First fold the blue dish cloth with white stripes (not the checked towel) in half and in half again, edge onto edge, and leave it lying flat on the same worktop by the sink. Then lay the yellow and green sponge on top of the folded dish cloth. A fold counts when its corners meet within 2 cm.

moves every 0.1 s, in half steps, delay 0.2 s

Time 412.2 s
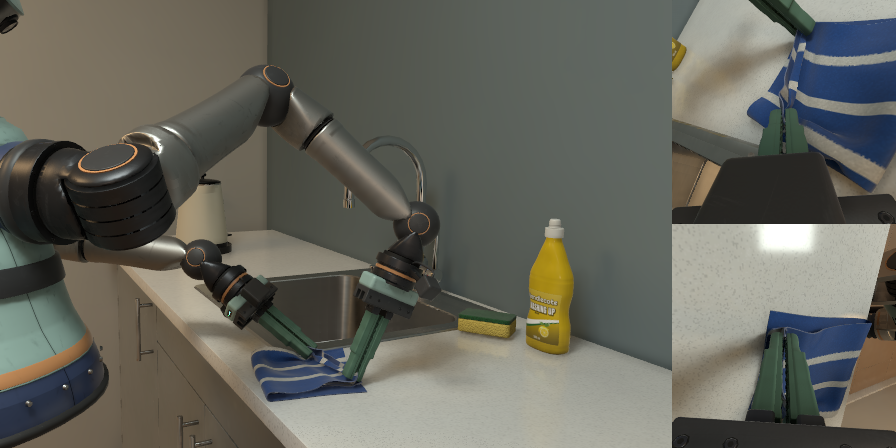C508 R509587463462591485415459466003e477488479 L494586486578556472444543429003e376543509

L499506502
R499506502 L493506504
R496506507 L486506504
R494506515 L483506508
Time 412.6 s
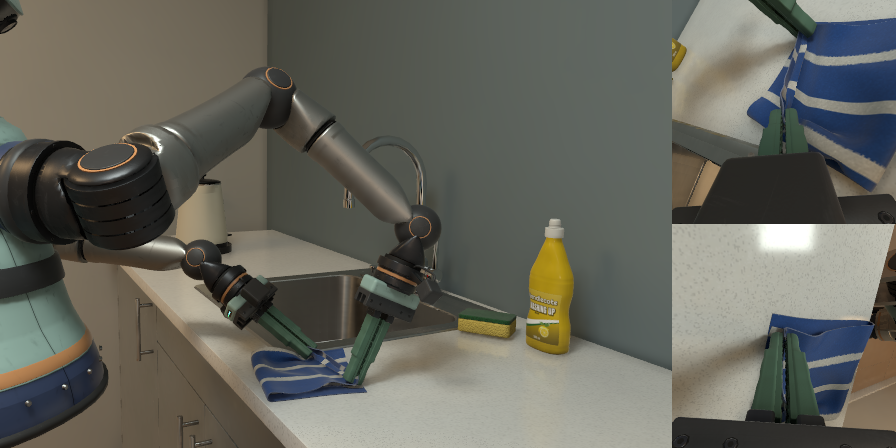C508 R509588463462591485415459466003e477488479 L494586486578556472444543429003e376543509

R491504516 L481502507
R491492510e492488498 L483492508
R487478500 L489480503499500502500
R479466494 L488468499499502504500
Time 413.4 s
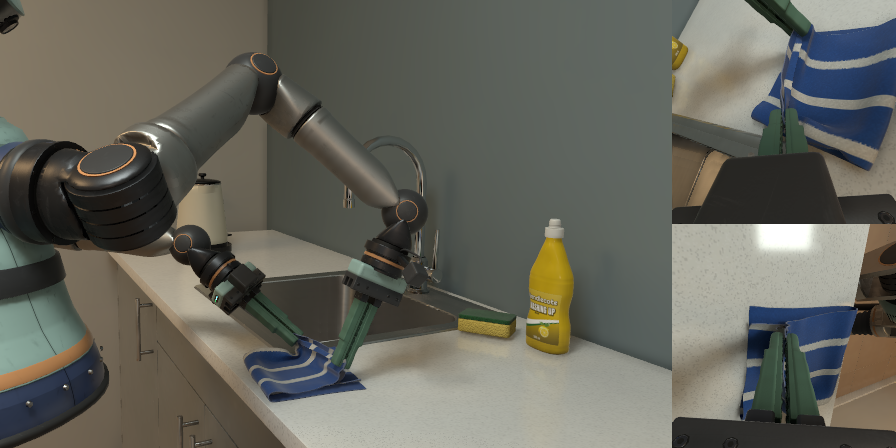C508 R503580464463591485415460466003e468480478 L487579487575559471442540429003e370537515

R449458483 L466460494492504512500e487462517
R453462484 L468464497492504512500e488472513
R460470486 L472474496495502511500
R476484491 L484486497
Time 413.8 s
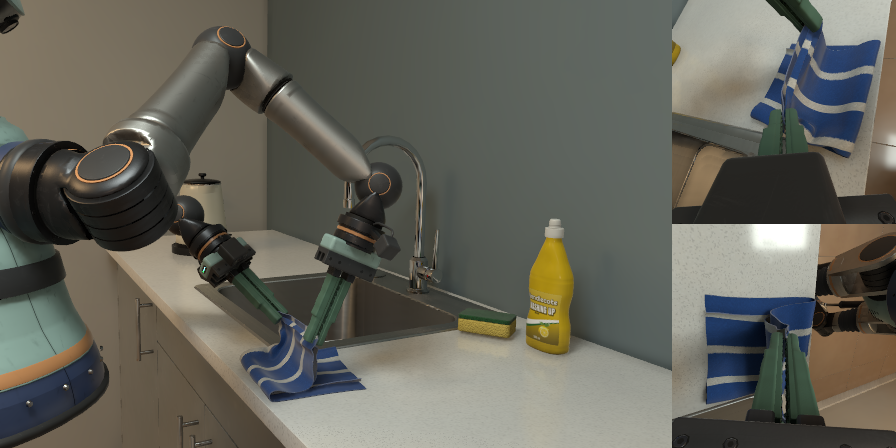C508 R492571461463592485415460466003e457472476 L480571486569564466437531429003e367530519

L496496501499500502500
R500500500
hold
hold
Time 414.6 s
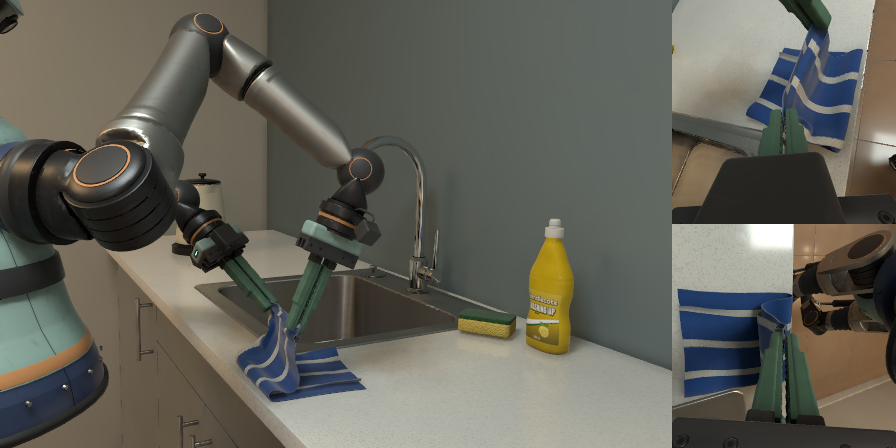C508 R491570460464592485415461465003e458472476 L480570486569564466436531429003e369531518

R550548506 L544544507507496483500
R540546505 L536544504505498489500
R528540504 L524538503504498495500
R518534501 L514532502
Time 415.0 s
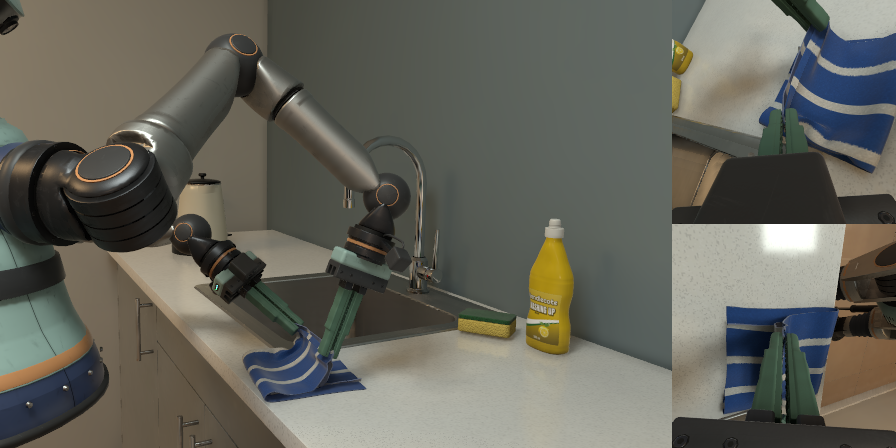C508 R502580462467593486413464465003e469480478 L491579487578556471443543429003e373540512

R510530501 L506526500
R505524504 L502522501
R500514506 L495512503
R495506511 L486506504
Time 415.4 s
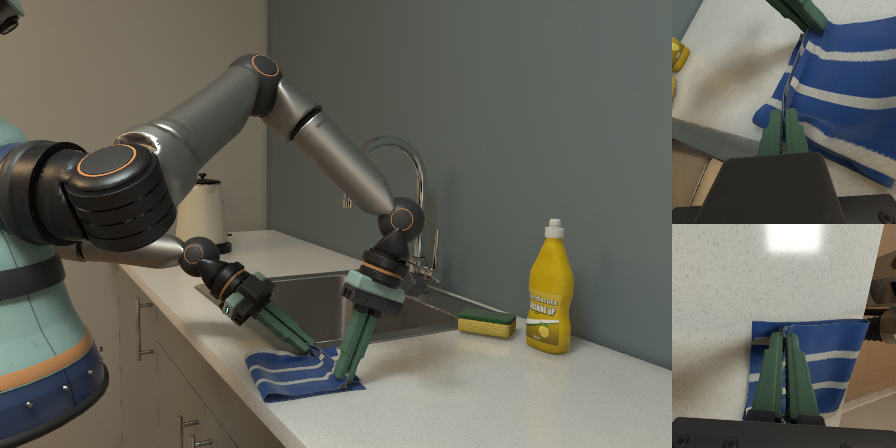C508 R506588462467593486413464465003e473485479 L494586487579555472444544430003e375544509

R491506516 L482506505e481492515
R491506516 L479504506
R493506510 L488494507
L500482506
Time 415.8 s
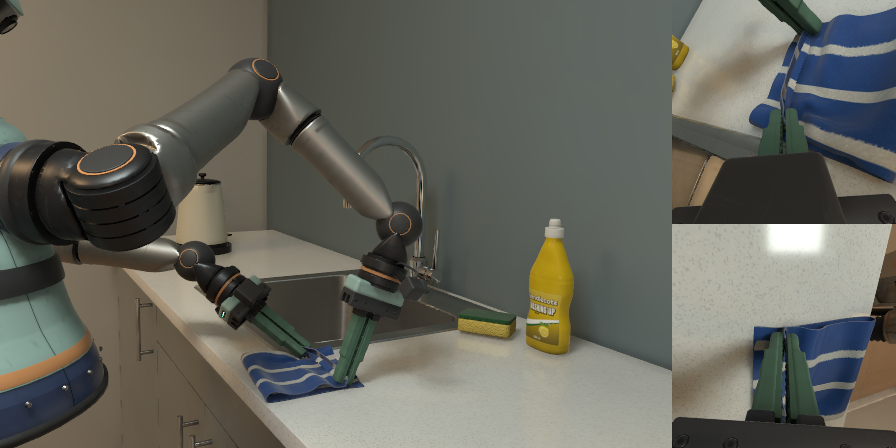C508 R505588464468594486413465465003e471485480 L491586488579555473445545429003e372543512

R497506503 L514476510
R497504503 L519482512
R497496503497500510500 L519492514
R498486501492500521500 L513500512
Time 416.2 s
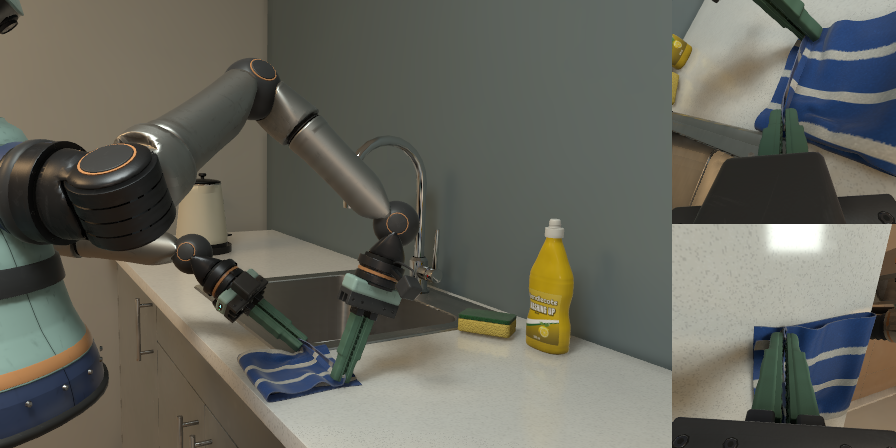C508 R505588465467594486413465465003e471485480 L492583490579555473444544430003e374541511

R500480500491500524500 L510504507
R498478499491500522500 L505504504
R499486498494500513500 L501502502
hold
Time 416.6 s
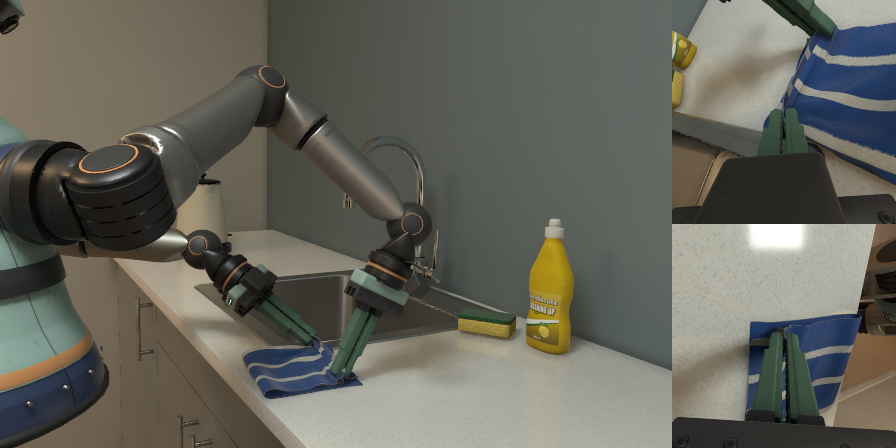C508 R504585466455587482419451467003e476489480 L494583492579555472444544430003e376542510

hold
R500498500500500500513
R501498502500500500528
R505498504
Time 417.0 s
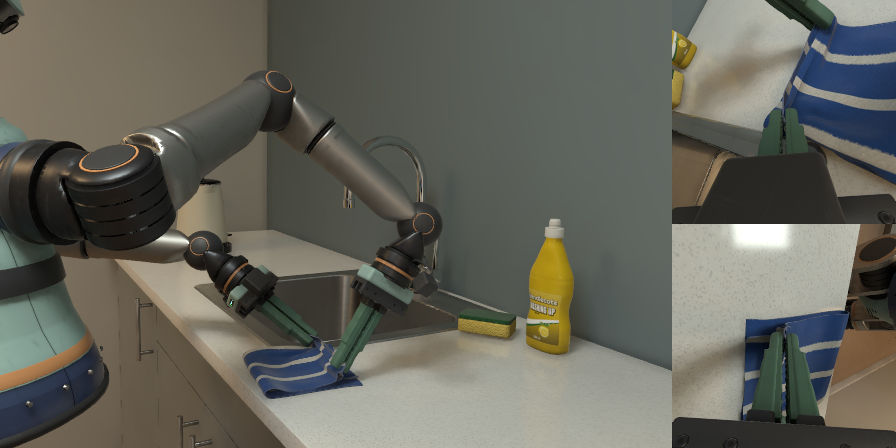C508 R504584465452585480421448468003e476489479 L495583492579555472444544430003e376542509

R507500504500500500517
R506506502e510502495
R502514501
R500516500
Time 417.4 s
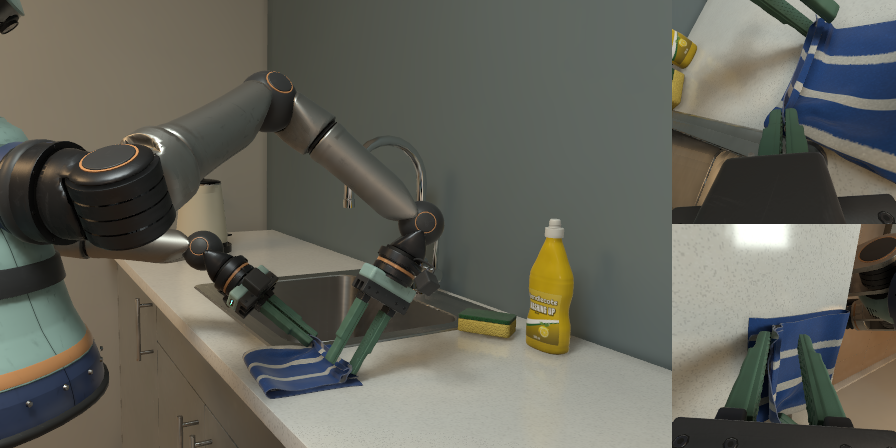C508 R505584466452585480421448468031e478489479 L494583492579555473444544430003e376542510

R500514500
hold
hold
R500500500 L502502501
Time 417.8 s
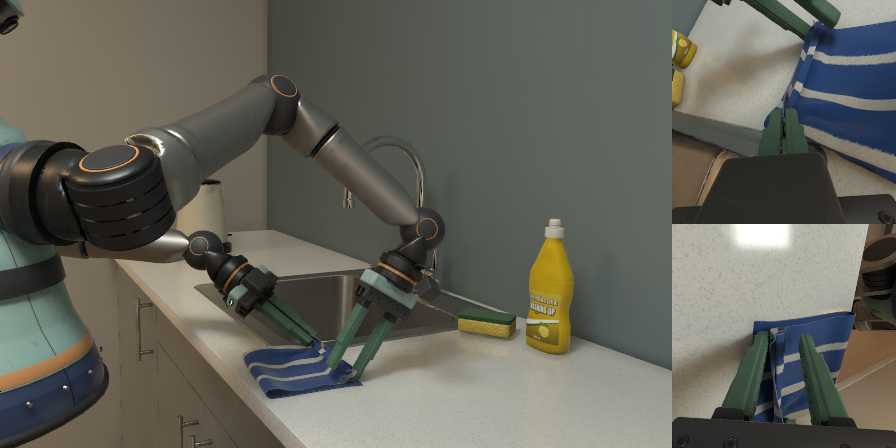C508 R505586466452585480421448468031e478490479 L494583492579555473444544430003e376542510

R500492500
R500486500
R498484499 L500500500501500498500
R498490499
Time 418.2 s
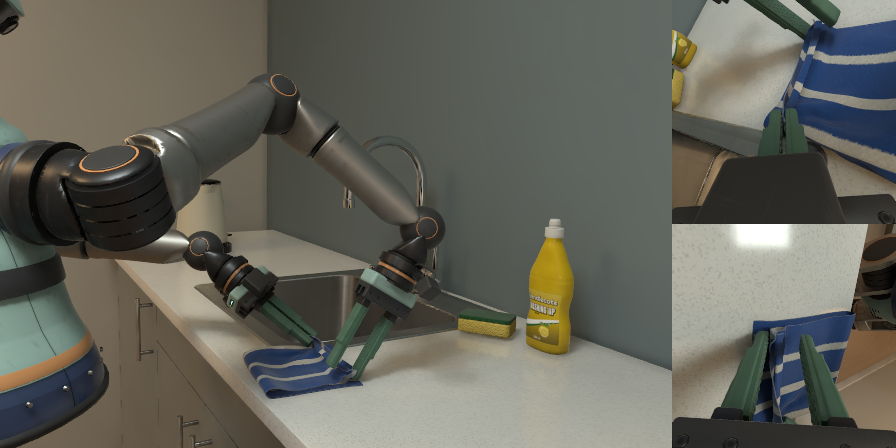C508 R505585466452585480421448468032e478489479 L495583492579555473444544430003e376542510

L500500500
hold
hold
R515478506511482505500
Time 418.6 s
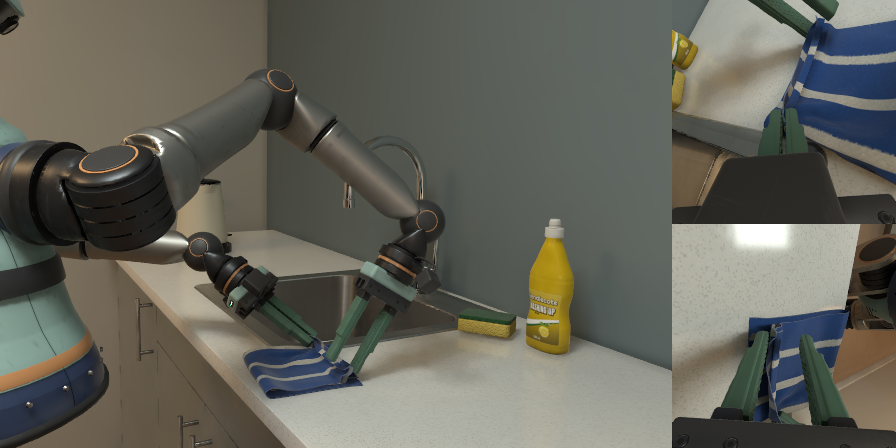C508 R505583466452585480421448468032e477489479 L495583492579555473445545430003e375543510

R530458513524462509497
R532462511533448514500
R526476510537440515500e525490478
R521488508541436516500e520502489
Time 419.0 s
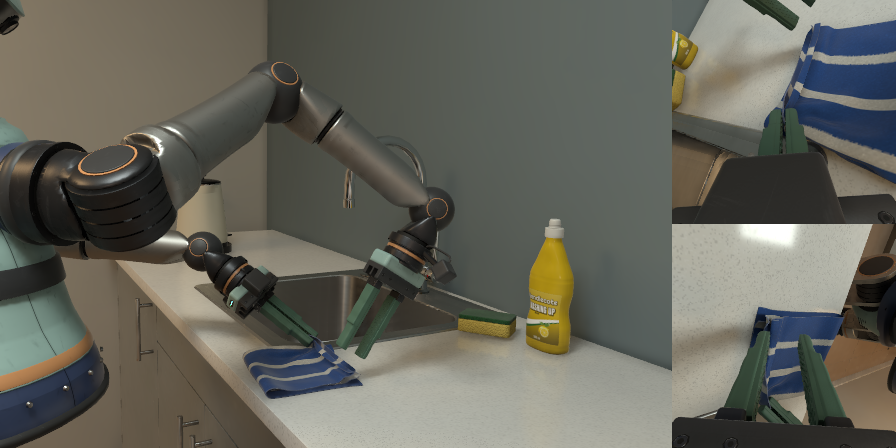C508 R510577468451585482435450442029e481485475 L494583492579555473445545430003e375543510

R517496507541436516500e516512496
R515502504541434516500e515518500
R512506503541434516496e515518500
R507514504541434516500e512520501
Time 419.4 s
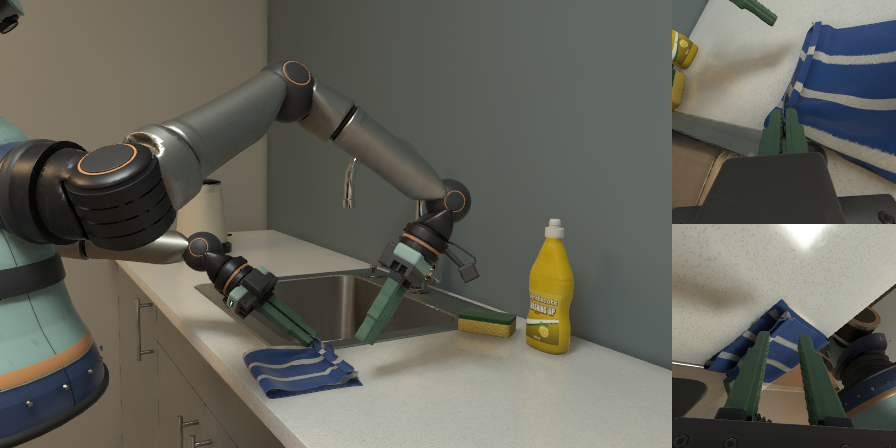C508 R514575469449584483478468408029e484487473 L495583492579555473445545430003e375543510

R501522502539438516500e508524507
R492532498532450513500e504522509
R481542492524464511500e497526516
R478542491515478506500e493524517
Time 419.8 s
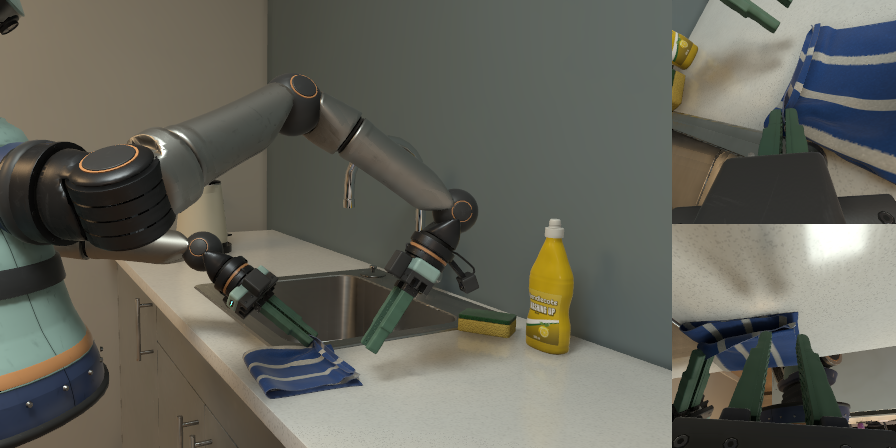C508 R514580470447583483524496403025e486492474 L495583492579555473445545430003e375542510

R481536492508488502500e489522518
R483526495e487516515
R487520494e488514513
R493512496
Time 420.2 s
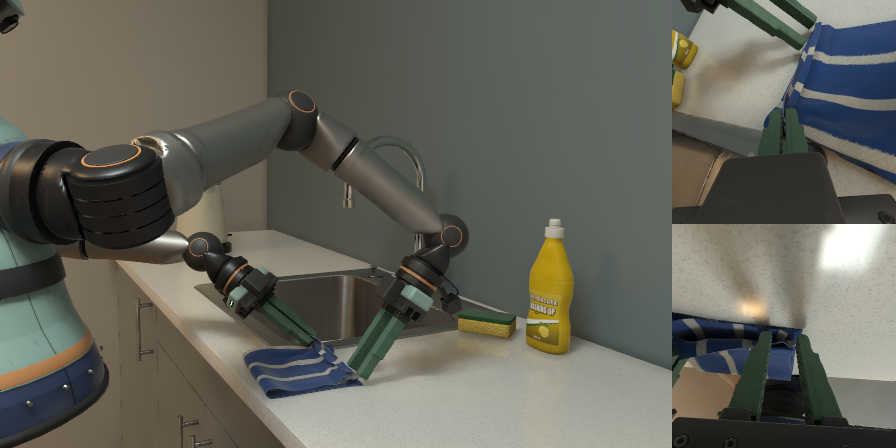C508 R510588468446582483535503406025e484497478 L495583492579555473445545430003e375543510

hold
hold
R501508498500500500495
R501508496500500500490
R502508494
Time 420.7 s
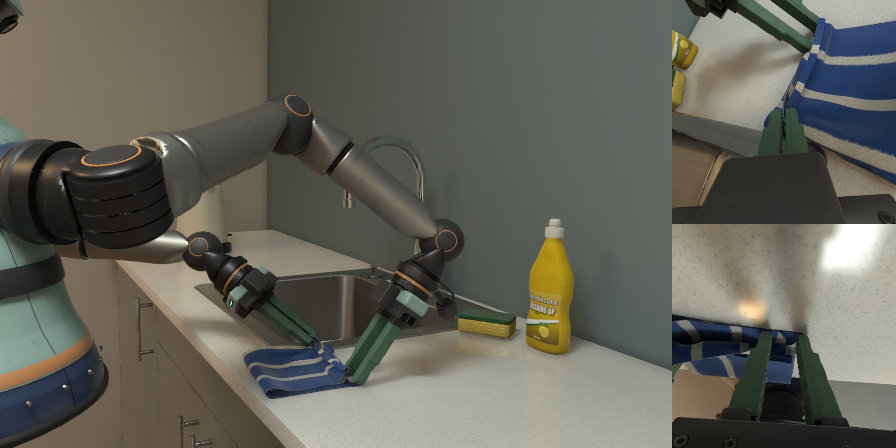C508 R509588468446582483535503406024e483497479 L494583492579555473445545430003e375543510

R502508494
hold
hold
hold
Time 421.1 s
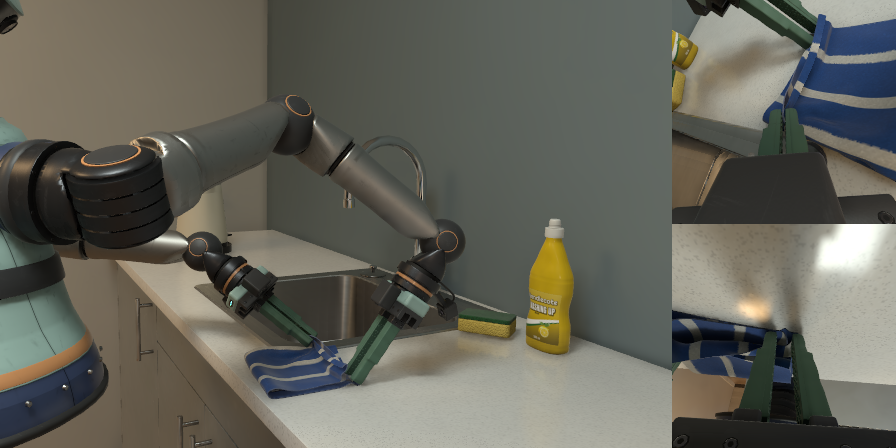C508 R509588467446582483535504406015e484497479 L494583492579555473445545430003e375543510

R502496499
R502482499
R500466500
R498460499
R486466492
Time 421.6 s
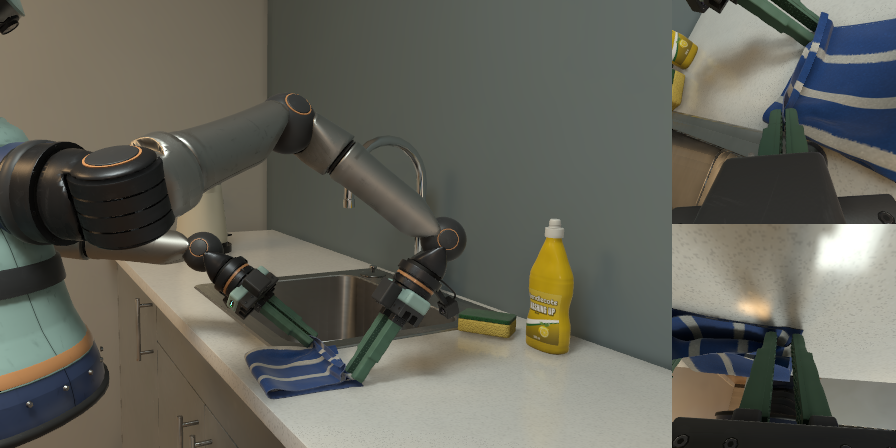C508 R510586467446582483535503406014e483495478 L495583492579555473445545430003e375543510

R475476484
R468486482
R468496482
R482500491
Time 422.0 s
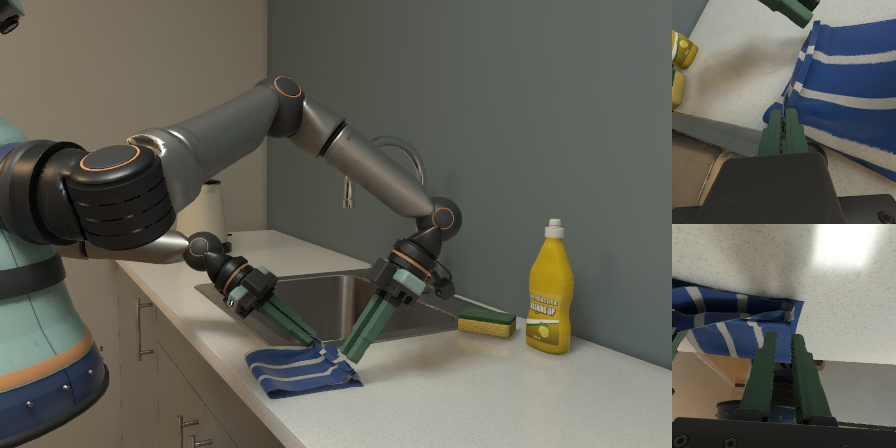C508 R506579465446583483535503406014e478489479 L495583492579555473445545430003e375543510

hold
R500500500
hold
hold
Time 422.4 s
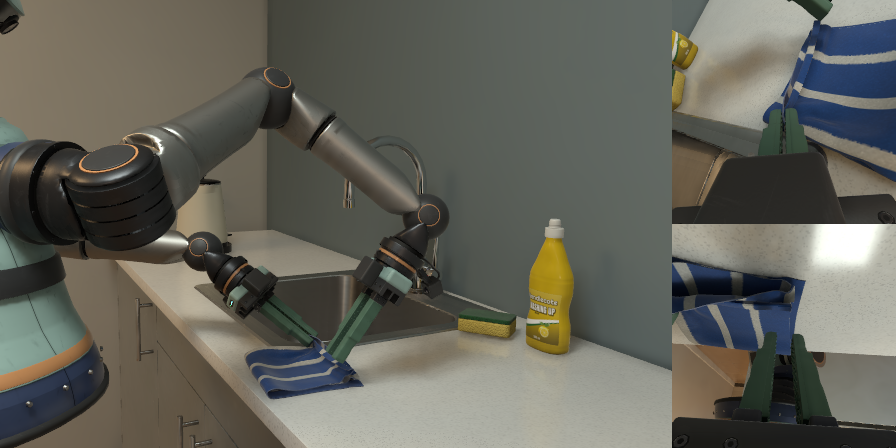C508 R502579463446582483535503406014e476488479 L495583492579555473445545430003e375543510

L504500499503500497500
L508500500505502491500
L509502498507504490500
L509500498507502490500
L509500498505502489500
